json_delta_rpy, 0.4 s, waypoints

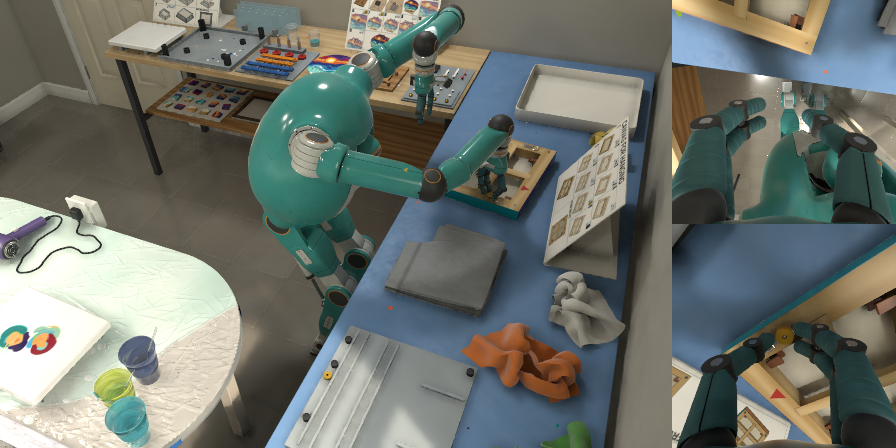R 535 49 864, -1 -2 -100, -72 69 -1, 21, tips 0 -19 146, 12 18 147, -12 18 147. L 293 137 1053, 1 1 -100, -1 -100 -1, 40, tips 0 29 146, 12 -28 147, -12 -28 147. Base. Camera 627 -1413 2027, -29 68 -67, 94 34 -7

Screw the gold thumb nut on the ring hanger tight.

{"right": {"position": {"x": 0.8, "y": 1.4, "z": -0.9}, "rotation": {"roll": 0.9, "pitch": 0.3, "yaw": 48.3}, "grip": 0.15, "thumb": {"thumb_x": 0.0, "thumb_y": 0.5, "thumb_z": -0.3}, "index": {"index_x": 0.0, "index_y": -0.8, "index_z": 0.0}, "middle": {"middle_x": 0.0, "middle_y": -0.6, "middle_z": -0.2}}, "left": {"position": {"x": -0.1, "y": 0.1, "z": -0.4}, "thumb": {"thumb_x": 0.0, "thumb_y": 0.0, "thumb_z": 0.1}, "index": {"index_x": 0.0, "index_y": 0.3, "index_z": 0.4}, "middle": {"middle_x": 0.0, "middle_y": 0.3, "middle_z": 0.4}}, "base": {"forward": 0.0, "left": -0.1, "turn_left": 0.0}}
